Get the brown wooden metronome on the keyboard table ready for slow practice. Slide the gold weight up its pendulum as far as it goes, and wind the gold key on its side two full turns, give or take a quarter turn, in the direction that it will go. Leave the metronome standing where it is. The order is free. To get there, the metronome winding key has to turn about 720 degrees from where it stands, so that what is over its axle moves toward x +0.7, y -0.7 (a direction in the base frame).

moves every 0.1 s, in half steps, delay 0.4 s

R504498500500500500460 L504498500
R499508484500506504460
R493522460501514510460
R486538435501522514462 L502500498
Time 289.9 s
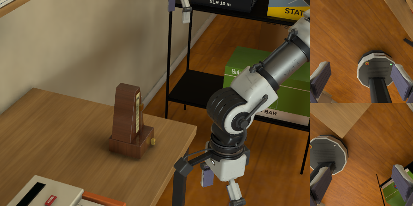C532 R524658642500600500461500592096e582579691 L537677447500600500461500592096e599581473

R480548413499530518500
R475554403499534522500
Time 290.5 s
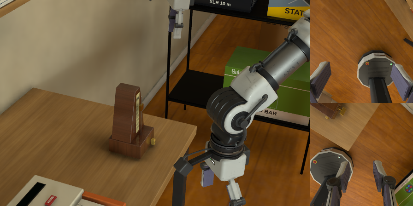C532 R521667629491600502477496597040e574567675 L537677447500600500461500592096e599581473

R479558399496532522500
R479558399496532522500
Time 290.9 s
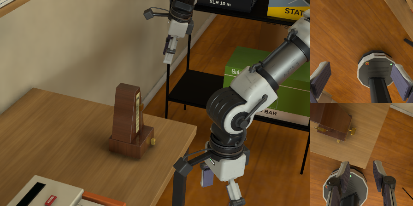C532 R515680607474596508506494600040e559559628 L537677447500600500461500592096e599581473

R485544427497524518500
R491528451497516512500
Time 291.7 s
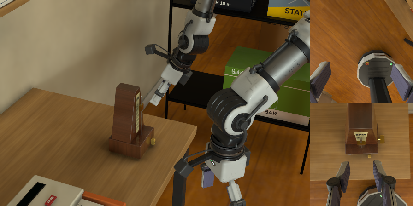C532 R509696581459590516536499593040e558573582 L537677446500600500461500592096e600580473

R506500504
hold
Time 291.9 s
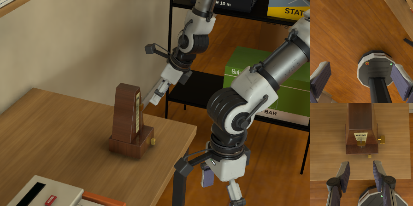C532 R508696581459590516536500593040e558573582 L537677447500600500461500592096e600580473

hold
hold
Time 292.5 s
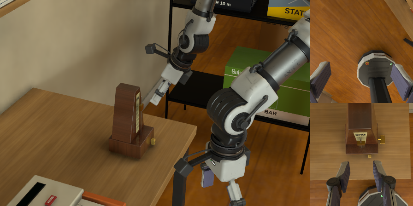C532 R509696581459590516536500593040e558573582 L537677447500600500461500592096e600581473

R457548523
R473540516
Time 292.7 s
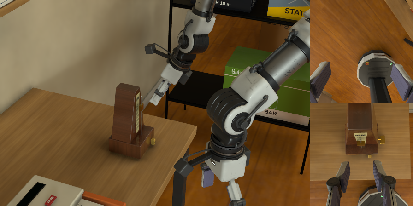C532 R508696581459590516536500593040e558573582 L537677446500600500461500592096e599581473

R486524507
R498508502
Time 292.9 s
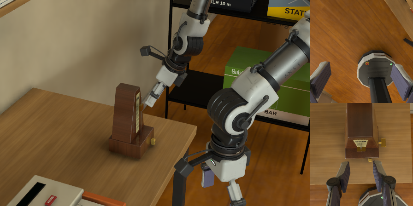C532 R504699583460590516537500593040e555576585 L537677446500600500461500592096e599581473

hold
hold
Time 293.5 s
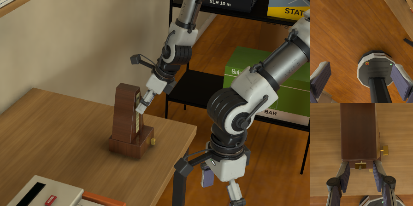C532 R498707585459590516536500593040e548584589 L537677447500600500461500592096e600580473

hold
hold
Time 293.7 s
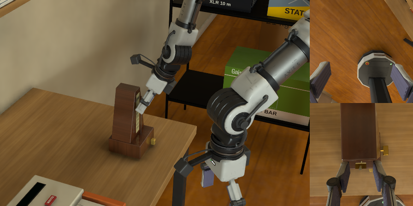C532 R498707585459590516536500593040e548584589 L537677447500600500461500592096e600580473

R504490502
R504476502
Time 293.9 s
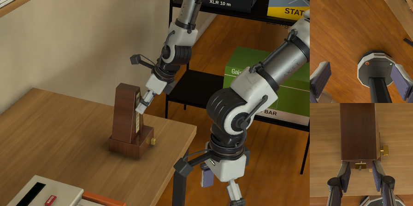C532 R498707585460590516537500593031e548584589 L537677447500600500461500592096e599580473

R504468502
R504474502
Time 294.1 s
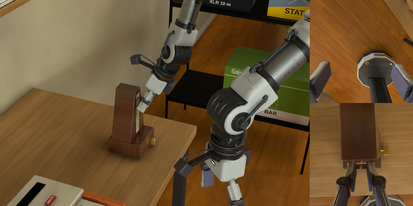C532 R498707585460590516537500593018e548585589 L537677447500600500461500592096e600580473

R504486502
hold
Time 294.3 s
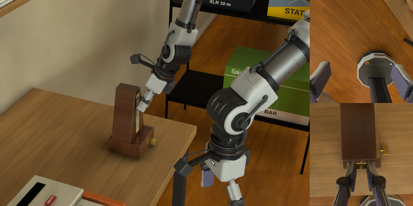C532 R498706585460590516537500593018e548584589 L537677447500600500461500592096e600580473

hold
R504498500500498502508
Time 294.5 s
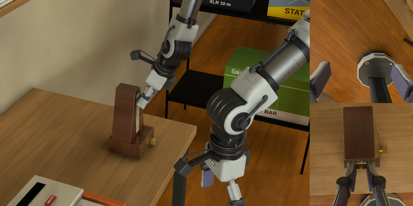C532 R498702585460590516537500593018e549581589 L537677447500600500461500592096e600580473

hold
R504498502500500500500
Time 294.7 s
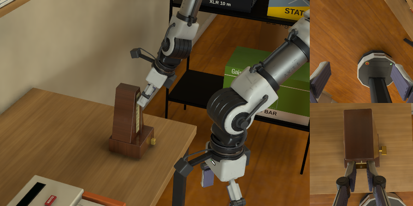C532 R498702585460590516537500593018e550580590 L537677447500600500461500592096e600580473

hold
R506498502
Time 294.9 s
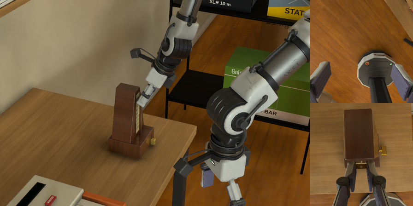C532 R498702585460590516537500593018e550580590 L537677447500600500461500592096e600580473

R522496495
R537492489500500498500
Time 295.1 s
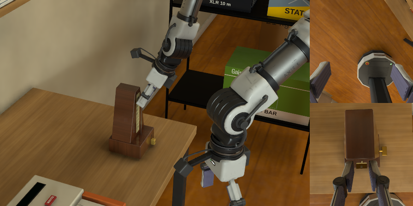C532 R498701585459590516537500593026e550580589 L537677447500600500461500592096e600580473

R548496497497504488500
R549506513494506476500
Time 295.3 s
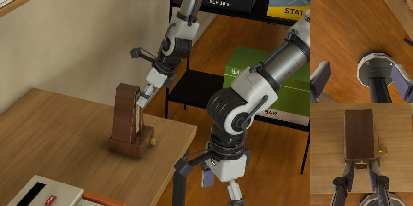C532 R498701585460590516537500593026e550580589 L537677447500600500461500592096e600580473

R542516527490508469500
R534522534488508465500
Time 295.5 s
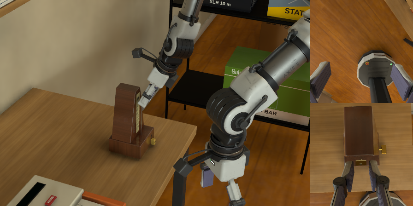C532 R501701584460590516537500593026e552579587 L537677447500600500461500592096e599580473

R529524538483508463500
R529524540481508463500
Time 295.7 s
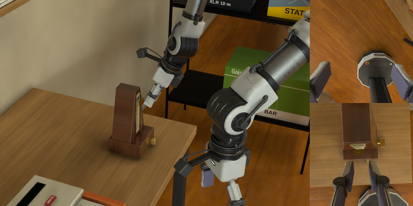C532 R505701584464592516538499592026e552578587 L537677446500600500461500592096e599580473

R527524542478508465500
R523526541476506468500
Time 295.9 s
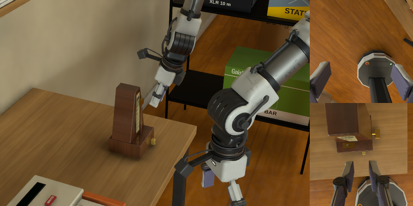C532 R509702587475596514541498591026e551577591 L537677446500600500461500592096e600580473

R519528543474506472500
R517530543472506474500
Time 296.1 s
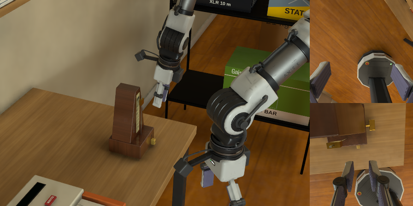C532 R511705591488599509543497590026e548578598 L537677447500600500461500592096e599581473

R511530543469504480500
R509532543465504484500
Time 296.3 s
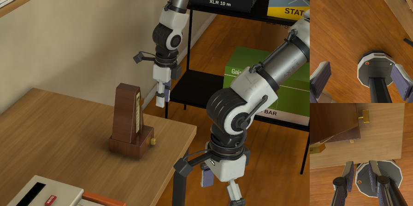C532 R513707595500600501545499589026e545581607 L537677447500600500461500592096e600580473

R505532542463504490500
R503532540464504496500
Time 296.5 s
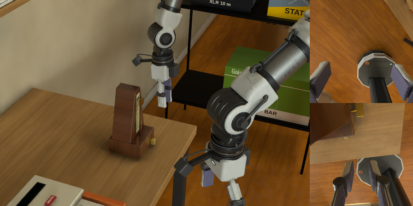C532 R515711599510599492547502588026e542585616 L537677447500600500461500592096e600580473

R498532536462502503500
R494530532462502509500
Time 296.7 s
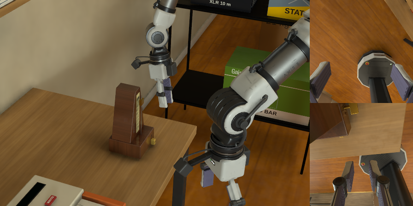C532 R515714604517597480549509587026e540590626 L537677447500600500461500592096e600580473

R492528527463504515500
R490526523465504518500
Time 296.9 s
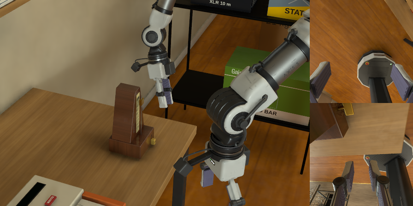C532 R516718608520593468551518584026e539595635 L537677447500600500461500592096e600580473

R489524521467504522500
R487522517470504524500
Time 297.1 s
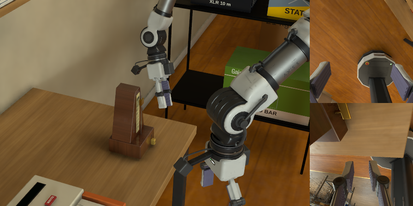C532 R515721612519588455551530580026e539601643 L537677447500600500461500592096e600580473

R487520515470506526500
R485518511472506528500
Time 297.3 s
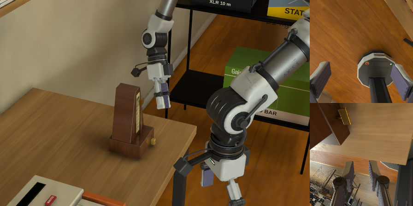C532 R514724614514582444551542575026e540607649 L537677447500600500461500592096e600581473

R487518509474506528500
R486518507474506530500
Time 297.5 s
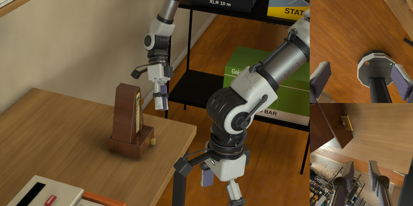C532 R512727617506574433547557567026e541614654 L537677447500600500461500592096e599581473

R486516505474506530500
R484516501474506532500
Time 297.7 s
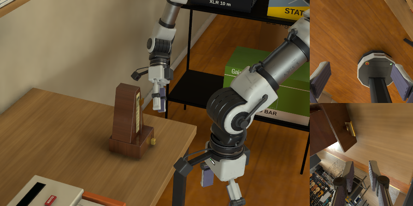C532 R510729618500569427544565561026e541617655 L537677447500600500461500592096e599581473

R484516499476506532500
R486516497478508534500
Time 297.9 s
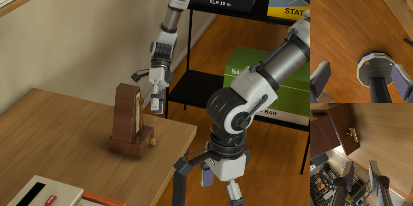C532 R508732619490559420537577552026e541625656 L537677447500600500461500592096e599581473

R484516495478508534500
R483518491480508531500
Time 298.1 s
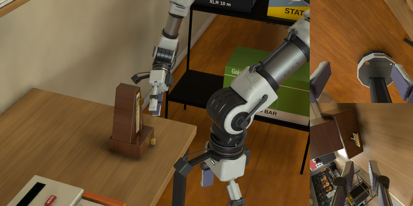C532 R507733620484553417532583546026e541628655 L537677447500600500461500592096e599581473

R485520485484506527500
R489518483487506521500
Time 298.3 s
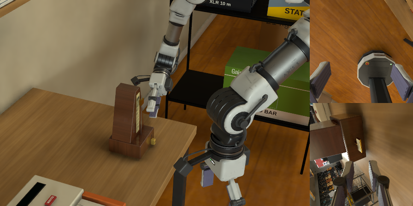C532 R504735620475541412520591537026e542639653 L537677447500600500461500592096e599581473

R495512484491504513500
hold
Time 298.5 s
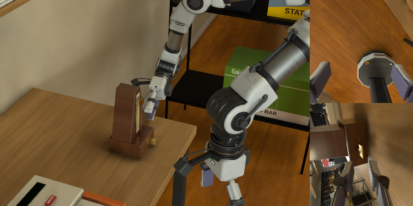C532 R502737620470534411513594531026e542643651 L537677447500600500461500592096e599581473

hold
hold
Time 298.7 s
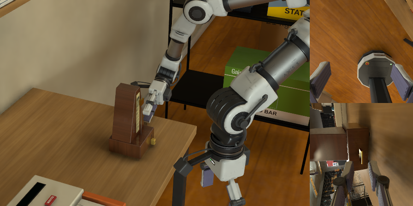C532 R500739618465525410504597525026e544653647 L537677447500600500461500592096e599581473

R504498498
hold
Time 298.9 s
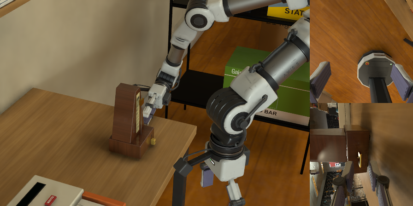C532 R500740618464523409502597524026e544655646 L537677447500600500461500592096e599581473

hold
R504496496
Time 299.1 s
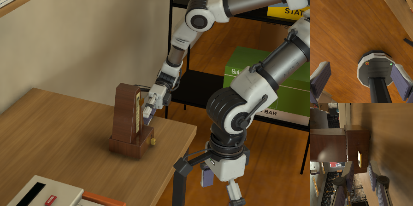C532 R500740617464522410502597523026e544656646 L537677447500600500461500592096e599581473

hold
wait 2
R495502480
